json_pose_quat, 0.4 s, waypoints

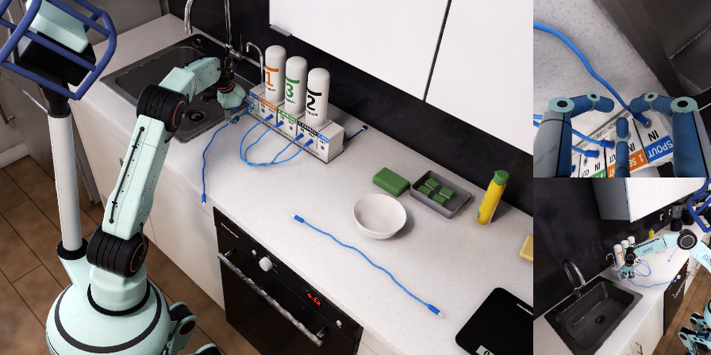R 553 331 959, 34 5 -94, 84 43 33, 26, tips 0 -21 132, 18 11 132, -18 11 132. Base. Camera -201 -886 2080, 41 58 -71, 81 -58 0
{"arm": {"position": [0.553, 0.331, 0.959], "rotation": [0.132, 0.522, 0.835, 0.112], "gripper": 0.026, "thumb": [0.000, -0.021, 0.132], "index": [0.018, 0.011, 0.132], "middle": [-0.018, 0.011, 0.132]}, "base": [0.000, 0.000, 0.000]}

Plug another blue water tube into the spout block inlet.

{"arm": {"position": [0.558, 0.331, 0.944]}}
